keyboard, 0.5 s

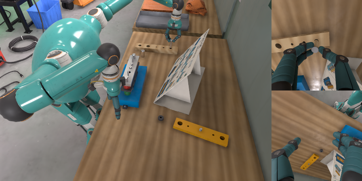R -87 571 484, 0 100 -1, -28 1 96, 86, tips 0 -52 145, 12 51 147, -12 51 147. L 240 686 1162, -2 100 -2, 93 2 -38, 11, tips 0 12 145, 12 -15 146, -12 -16 146. Base. Camera 784, -1 71 70, 100 1 0

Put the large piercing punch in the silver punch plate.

L> a34 r95 s50 x11 thumb 0 -2 -1 index 0 2 -1 middle 0 2 0
